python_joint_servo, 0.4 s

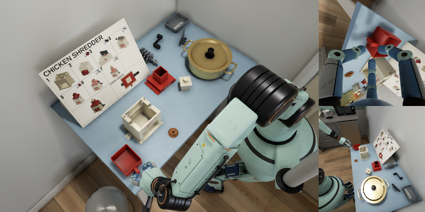R joints -50 32 105 -58 50 125, 422 298 86, 48 -31 -82, 70 -44 57, 30, tips 0 -23 146, 20 11 147, -20 11 147. Torso joints 280. Base. Camera 318 470 961, 11 -47 -88, -98 -21 0
arm.servo_j([-0.866, 0.557, 1.840, -1.014, 0.865, 2.187])
arm.gripper.move(0.030)
arm.move_thumb(0.000, -0.023, 0.146)
arm.move_index(0.020, 0.011, 0.147)
arm.move_middle(-0.020, 0.011, 0.147)
torso.move(0.280)
base.move(0.000, 0.000, 0.000)

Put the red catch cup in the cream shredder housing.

arm.servo_j([-0.847, 0.585, 1.836, -1.042, 0.839, 2.212])
arm.move_index(0.020, 0.012, 0.147)
arm.move_middle(-0.020, 0.012, 0.147)
